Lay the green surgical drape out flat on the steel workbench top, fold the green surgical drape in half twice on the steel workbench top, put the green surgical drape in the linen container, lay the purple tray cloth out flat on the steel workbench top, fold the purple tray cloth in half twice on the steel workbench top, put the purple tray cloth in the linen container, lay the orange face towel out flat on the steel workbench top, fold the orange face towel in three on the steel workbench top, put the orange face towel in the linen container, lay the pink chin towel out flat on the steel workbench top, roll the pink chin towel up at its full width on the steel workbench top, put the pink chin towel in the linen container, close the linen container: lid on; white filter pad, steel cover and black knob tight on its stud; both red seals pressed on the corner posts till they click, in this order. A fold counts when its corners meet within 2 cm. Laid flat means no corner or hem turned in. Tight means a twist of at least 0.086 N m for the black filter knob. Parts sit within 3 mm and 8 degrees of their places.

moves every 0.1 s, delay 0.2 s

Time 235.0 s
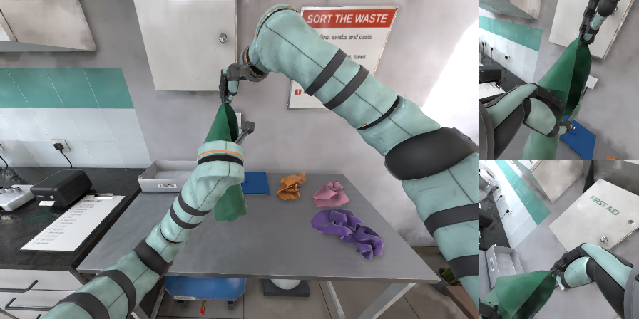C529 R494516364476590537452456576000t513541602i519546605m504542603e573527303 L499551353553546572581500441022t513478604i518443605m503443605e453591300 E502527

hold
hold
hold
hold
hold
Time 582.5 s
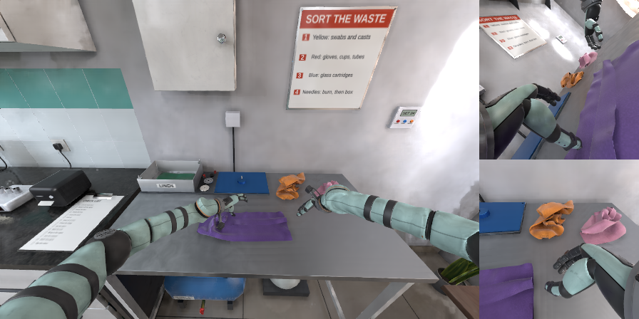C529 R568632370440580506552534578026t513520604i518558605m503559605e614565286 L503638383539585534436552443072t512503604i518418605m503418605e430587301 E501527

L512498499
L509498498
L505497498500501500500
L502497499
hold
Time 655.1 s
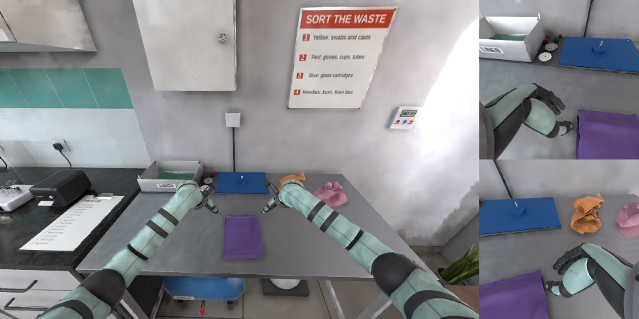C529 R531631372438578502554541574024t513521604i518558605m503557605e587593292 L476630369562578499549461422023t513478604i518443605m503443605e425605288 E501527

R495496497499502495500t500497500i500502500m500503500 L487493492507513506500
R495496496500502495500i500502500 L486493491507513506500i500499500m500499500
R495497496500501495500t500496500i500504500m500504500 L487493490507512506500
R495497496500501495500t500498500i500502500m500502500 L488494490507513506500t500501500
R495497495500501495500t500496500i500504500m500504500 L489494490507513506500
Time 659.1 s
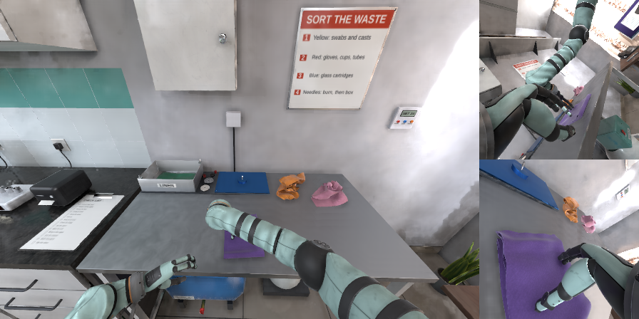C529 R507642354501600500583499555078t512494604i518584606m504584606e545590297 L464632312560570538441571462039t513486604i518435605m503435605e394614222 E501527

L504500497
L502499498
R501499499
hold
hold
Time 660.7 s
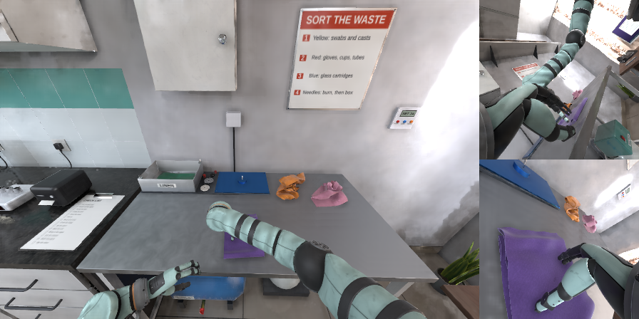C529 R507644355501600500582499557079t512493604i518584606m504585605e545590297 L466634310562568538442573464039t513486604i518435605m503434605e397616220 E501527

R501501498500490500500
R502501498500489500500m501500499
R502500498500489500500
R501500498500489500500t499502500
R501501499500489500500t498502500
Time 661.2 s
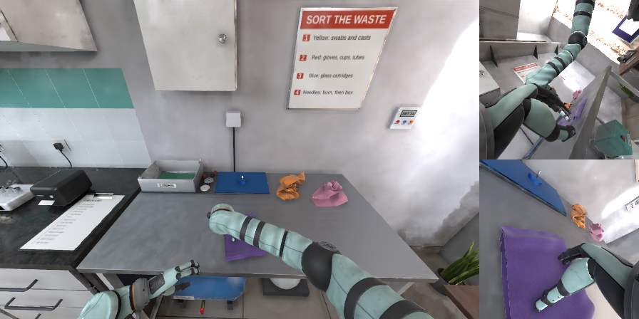C529 R507644355501600501573499568078t514493605i518584606m503584605e549591297 L466634310562568538442573464039t513486604i518435605m503434605e397616220 E501527

R502501499500489500500m500500501
R502500498500489500500
R502500498500489500500
R502501498500489500500t498501500
R501501498500489500500
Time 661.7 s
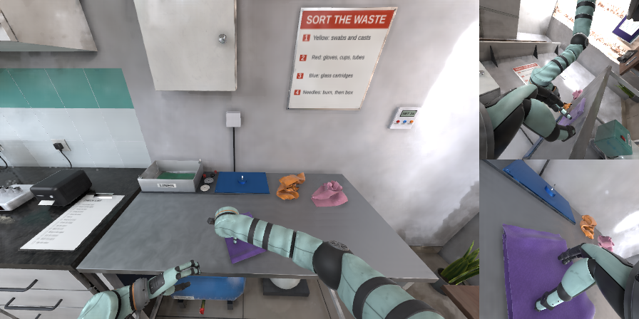C529 R506644355500600501557499582078t513494604i518584606m504585605e556592298 L466634310562568538442573464039t513486604i518435605m503434605e397616220 E501527

R501501498500488500500
R501501498500488500500
R502501499500489500500
R502501499500489500500
R502500498500489500500
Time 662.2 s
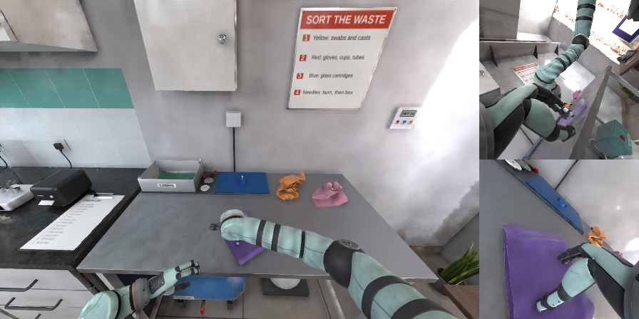C529 R506644355501600501538499592078t512494604i518584606m503585605e562592299 L466634310562568538442573464039t513486604i518435605m503434605e397616220 E501527

R501501498500489500500
R501501498500489500500
R502500498500489500500
R502501498500489500500
R501501498500488500500
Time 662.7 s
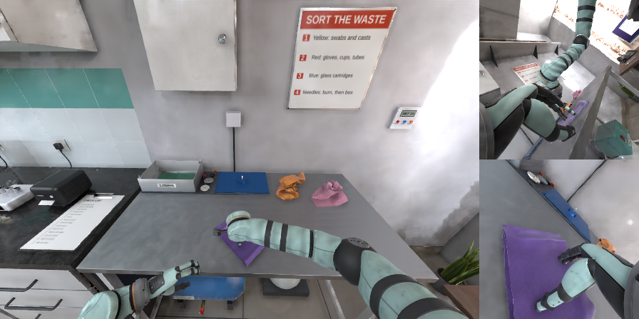C529 R506644355501600501519499598078t512494604i518584606m503585605e568591299 L466634310562568538442573464039t513486604i518435605m503434605e397616220 E501527

R501500498500488501500t500501501
R502501498500489501500
R502501499500489500500
R501501498500489500500
R502501498500489500500t499501500
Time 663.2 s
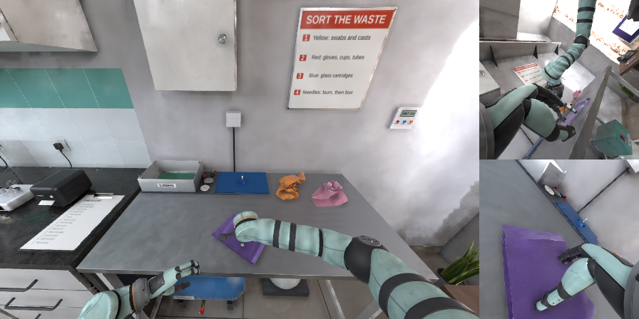C529 R506644355500600501498499600078t513494605i518584606m503585605e573589299 L466634310562568538442573464039t513486604i518435605m503434605e397616220 E501527

R502500498500489500500m500500499
R502501498500489500500
R502501498500488500500
R501500498500488500500
R501501498500489500500m500500501
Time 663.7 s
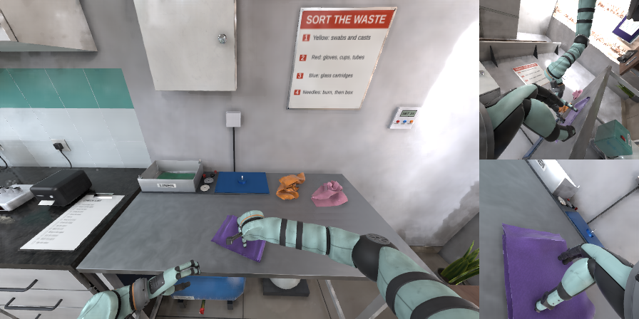C529 R506644354500600501475499597078t513494604i518584606m503585605e578587299 L466634310562568538442573464039t513486604i518435605m503434605e397616220 E501527

R502501498500490501500
R502500498500494501500i500501500
hold
R501501499500499500500
Ri500499500
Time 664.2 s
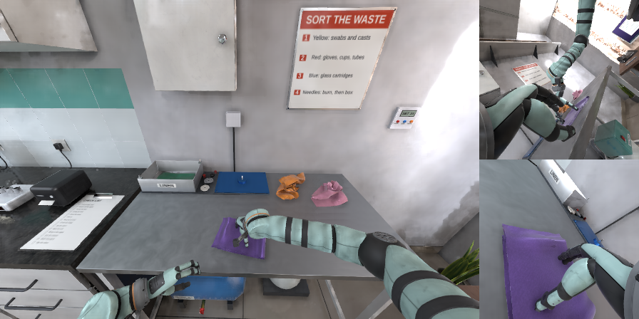C529 R505644354499600500462499592078t513494604i518585606m503585605e580586299 L466634310562569538442573464039t513486604i518435605m503434605e397616220 E501527

hold
R502500499500499500500
R504498499501495500500m501499500
R505496499501491499500
R504498498500490500500
R502500498500489500500t500499500
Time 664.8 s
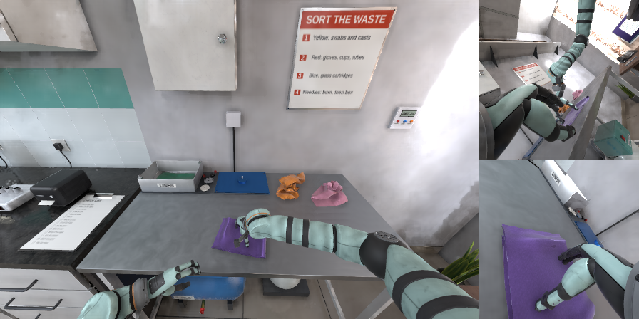C529 R506644354500600501457499590078t512494604i518584606m504585605e582584299 L466634310562569538442573464039t513486604i518435605m503434605e397616220 E501527

R501501498500489500500
R500501498500489500500m499500500
R501501497500489500500t501500500
R501501497500489500500
R501501498500489500500t500501500m500501500
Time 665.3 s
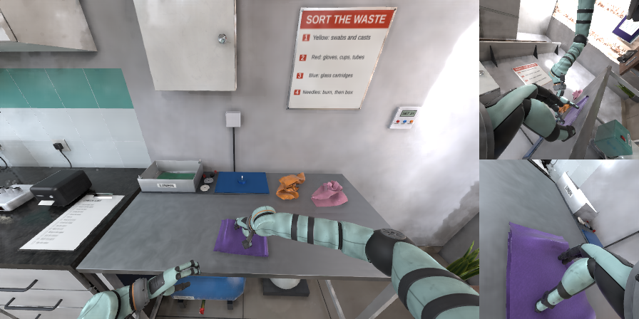C529 R506644353500600501439499579078t513493604i518584605m503584605e584582300 L466634310562569538442573464039t513486604i518435605m503434605e397616220 E501527

R502501498500489500500
R502501498500489501500
R501500497500489501500
R501501497500489500500
R501501497500489500500t498501500m501500500
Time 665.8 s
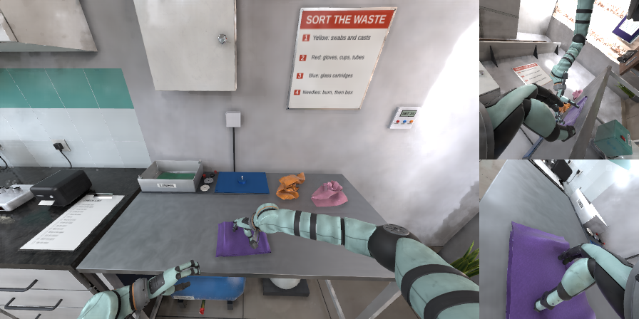C529 R506644353500600501425499566078t514494604i518585605m503585605e585580300 L466634310562569538442573464039t513486604i518435605m503434605e397616220 E501527

R501500497500489500500
R502501497500489500500
R502501497500489500500
R501501496500489500500
R501501496499489500500
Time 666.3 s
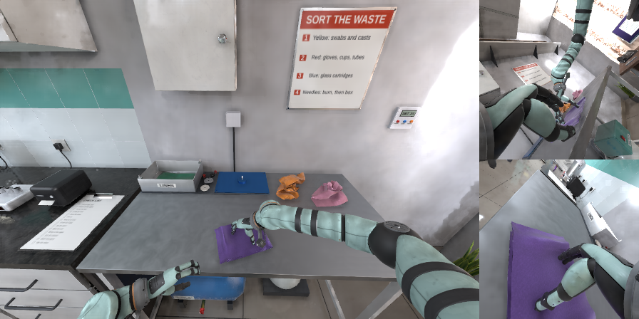C529 R505644352500600501412499547078t513494604i518585605m504585605e585579301 L466634310562569538442573464039t513486604i518435605m503434605e397616220 E501527

R501501497499489500500
R501501496500489500500
R501501496500489500500
R501501496500489500500m500500501
R501501496500489500500t499500500
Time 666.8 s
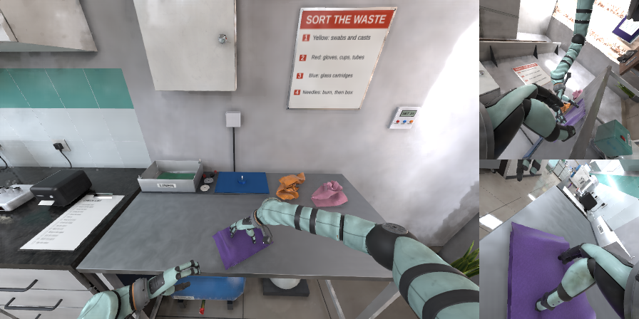C529 R505644350500600501405499530078t512494604i518585605m504585605e584580301 L466634310562569538442573464039t513486604i518435605m503434605e397616220 E501527

R501501495500489500500
R501501495499489500500
R501501495499489500500
R501501496500489500500
R501501496500489500500t501500500m501499500
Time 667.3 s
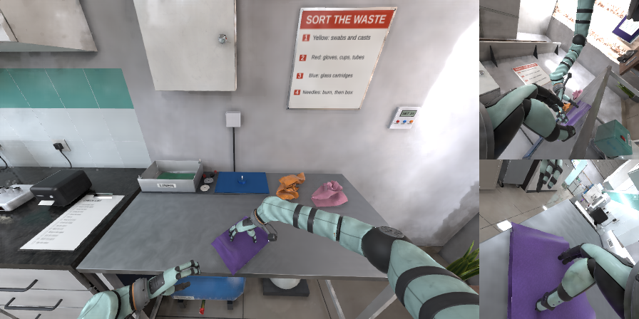C529 R505644349499600501401499510078t512494604i518585605m503585606e582582300 L466634310562569538442573464039t513486604i518435605m503434605e397616220 E501527

R501501495500488499500
R501501495499488499500
R501501495499489500500
R501501495500489500500
R501501495500489499500
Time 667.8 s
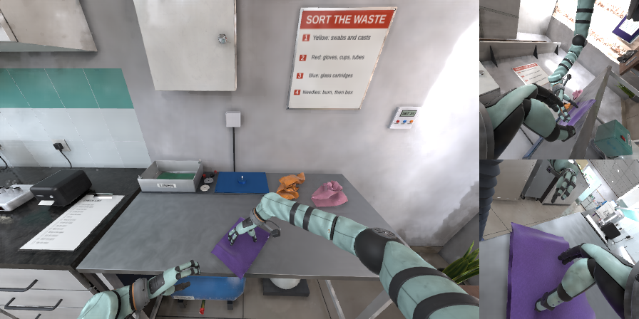C529 R505644347499600500401499487078t513494604i518585605m504584605e578584301 L466634310562569538442573464039t513486604i518435605m503434605e397616220 E501527

R501501495500489499500
R501501495499489500500t499501500
R502501495499489500500
R501500494500489499500
R501501494500489499500
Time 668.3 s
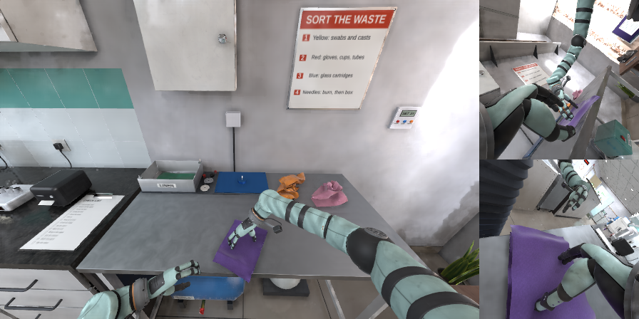C529 R505644345498600500406499467078t513494604i518585605m504584605e573584301 L466634310562569538442573464039t513486604i518435605m503434605e397616220 E501527

R501501495500489500500t500502500m499500500
R502500496500491499500t500503501
R501500496500494499500t500504501
R501501497t500504501m500501500
hold
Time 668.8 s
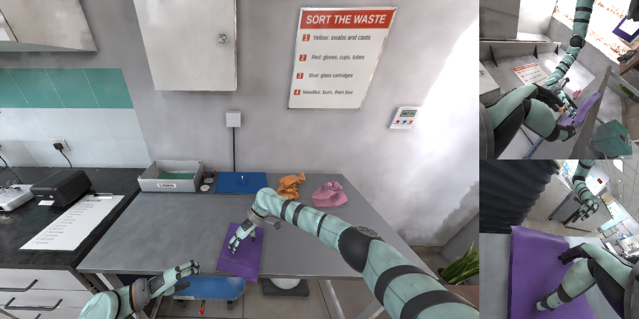C529 R505644342499600500413499450077t513495604i518585605m503584605e570584302 L466634310562569538442573464039t513486604i518435605m503434605e397616220 E501527

Rm501501500
hold
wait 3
R501501498499498500500m501500500
R501501497499496500500t501502500
R501500496500494500500
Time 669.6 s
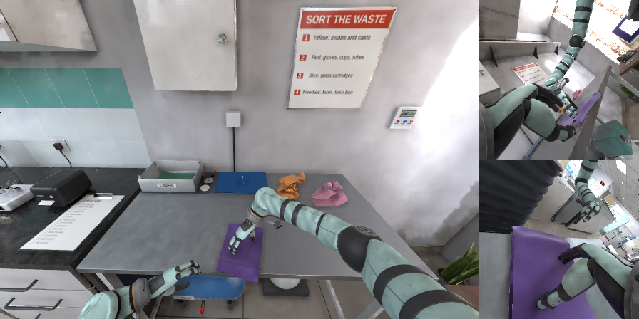C529 R505644342499600500415499448076t513496605i518585605m503585605e569584302 L466634310562569538442573464039t513486604i518435605m503434605e397616220 E501527

R500500496500492500500
R500501496499491500500
R500501496499491500500m500499500
R500500496499493500500
R501500497500496500500
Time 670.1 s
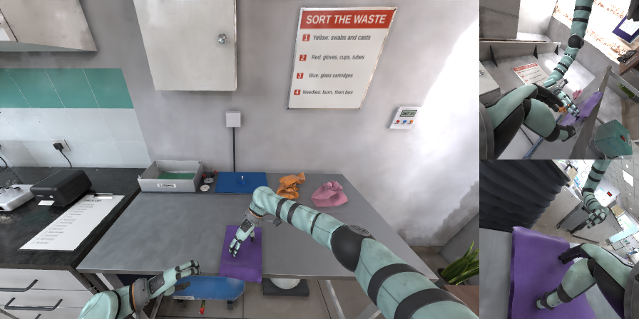C529 R504644341499600499423499436077t514496604i518585605m504585605e565584302 L466634310562569538442573464039t513486604i518435605m503434605e397616220 E501527

R501500498500498500500t499503501
hold
Rm499500501
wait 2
Rt498502500
hold
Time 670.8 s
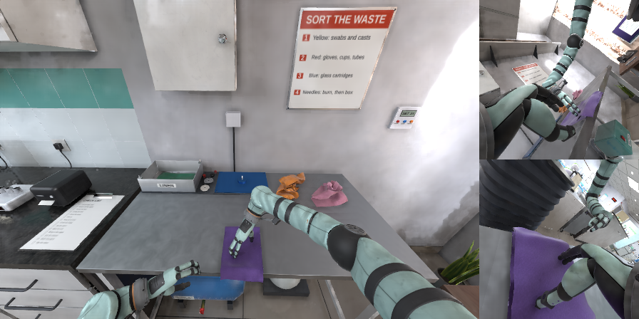C529 R504644340499600499426499433075t513497605i518585605m503585606e564583302 L466634310562569538442573464039t513486604i518435605m503434605e397616220 E501527

R501496498
R501492499m500500499
R501486499t500499500
R501483499499501500500i500498500m500499499
R502485498499505502500t501498500
R504487497499510504500t501501500i500497500m500497500 L502499499
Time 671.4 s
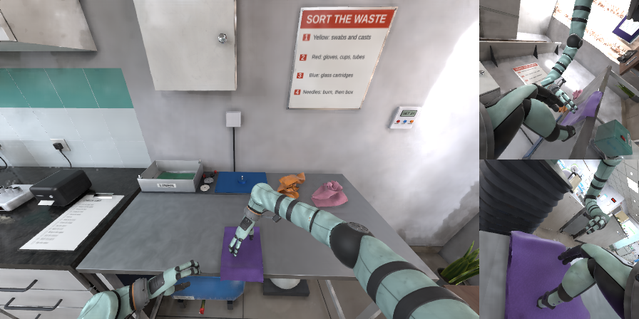C529 R504640340499600499425499434074t512497605i518585605m503584605e565582303 L466634310562569538442573464039t513486604i518435605m503434605e397616220 E501527

R507488496498513506500t501504501 L504499499
R510489495497514507500t500499500i500501500 L504499499
R511490493497515507500t500501500i500499500 L505500498
R513491492498515506500t500505501i500496501m500497501 L506500498
R514491490498514506500t500501500i500497500m500496501 L506500499
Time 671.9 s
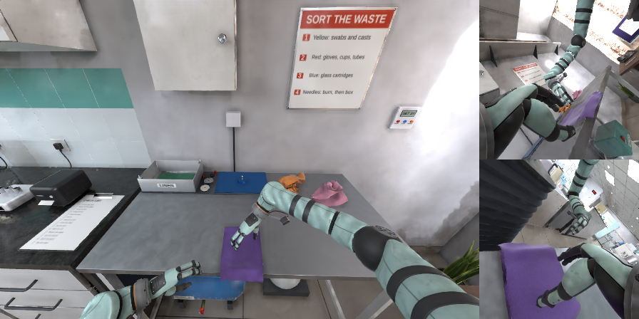C529 R508633338488599497412488454072t513497605i518582606m503581605e581583300 L467634309562569538442573464039t513486604i518435605m503434605e397616220 E501527

R514491489497514507500t500502499i500497499m500495500 L506500499
R515492489497514507500t500500499i500498499m500496500e531503483 L507500498
R515494489497514506500t500502500i500497500m500495500 L508500498
R513495488497515506500t500504500i500495500 L507500498
R512496488498515507500t500504500i500494500m500495500 L506501499
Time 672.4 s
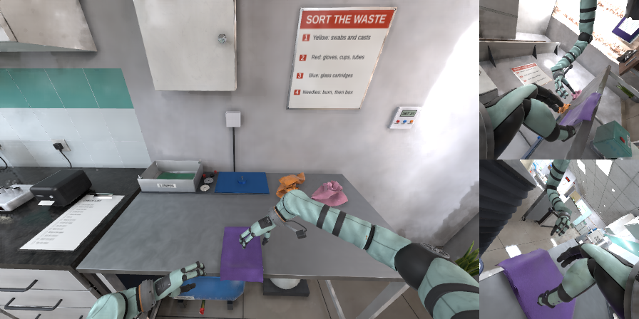C529 R514629334477597497405477478063t513501605i518577605m503576605e596585293 L471635309562569538442573464039t513486604i518435605m503434605e398617221 E501527

R511497488498514507500 L507501498
R509499488498513507500t500503500i500497500 L507500498
R506500488500513508500t500504500 L505500498
R505501487502513510500t500503500i500497500m500498500 L504501498
R505503486503512510500t500499500i500499500m500499500 L504502498
